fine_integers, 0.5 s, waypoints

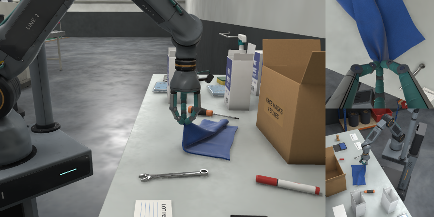R 286 446 85, 0 0 -100, 74 -68 0, 1, tips 0 -8 146, 9 5 146, -6 3 147. Camera 850 -160 380, -70 65 -30, 68 74 0
28613,44631,8480,28763,12621,6,109,0,-810,14606,899,544,14647,-619,334,14713

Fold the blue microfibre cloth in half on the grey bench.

37062,43957,7273,28736,12608,10,2278,0,1269,13311,-1783,-1041,12555,2162,-1213,12457
